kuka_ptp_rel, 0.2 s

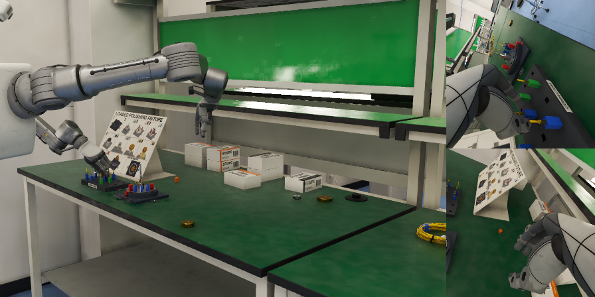R joints 80 85 -81 97 118 -46 -19, 661 -396 242, -5 8 -100, 75 66 2, 40, tips 14 23 134, 26 79 135, 7 79 135, -11 43 71. L joints 76 50 -109 101 -9 4 42, 589 25 48, 45 -23 -86, 32 94 -9, 11, tips 15 -31 135, 17 -70 136, 7 -47 80, -11 -43 71. Torso joints 675. Base. Camera -944 -1372 515, 86 47 -18, 48 -88 0

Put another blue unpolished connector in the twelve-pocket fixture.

R: GRIP(40.2)
L: PTP_REL {A1 -0.43, A2 -0.15, A3 0.02, A4 -0.23, A5 -0.04, A6 0.00, A7 -0.19}
L: GRIP(10.6)
